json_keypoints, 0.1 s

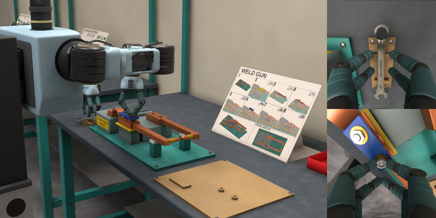R 419 67 130, -12 -12 -99, 73 -68 0, 12, tips 18 -14 130, 19 14 130, -19 7 128, -19 -7 128. L 449 427 40, 0 0 -100, 11 99 0, 27, tips 19 22 131, 19 -22 131, -19 -22 131, -19 22 131. Base. Camera -527 -1288 611, 61 75 -27, 78 -63 1
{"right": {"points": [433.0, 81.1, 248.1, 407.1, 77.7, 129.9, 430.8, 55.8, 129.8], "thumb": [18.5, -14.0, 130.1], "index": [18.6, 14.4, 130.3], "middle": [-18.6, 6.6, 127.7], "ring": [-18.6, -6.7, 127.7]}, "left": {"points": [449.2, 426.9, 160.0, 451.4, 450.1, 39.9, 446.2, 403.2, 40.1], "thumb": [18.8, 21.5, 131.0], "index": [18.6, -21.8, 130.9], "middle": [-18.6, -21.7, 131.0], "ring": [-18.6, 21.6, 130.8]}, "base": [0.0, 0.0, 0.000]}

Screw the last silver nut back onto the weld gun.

{"right": {"points": [434.3, 79.4, 248.5, 411.9, 86.4, 130.4, 414.8, 66.4, 130.4], "thumb": [18.5, -7.7, 128.0], "index": [18.6, 2.7, 126.3], "middle": [-18.6, 3.8, 126.7], "ring": [-18.6, -4.0, 126.7]}, "left": {"points": [448.9, 426.7, 160.2, 451.2, 450.1, 40.1, 446.0, 402.9, 40.2], "thumb": [18.8, 21.8, 131.1], "index": [18.6, -22.5, 131.4], "middle": [-18.6, -22.3, 131.4], "ring": [-18.6, 22.2, 131.6]}, "base": [0.1, -0.2, 0.000]}
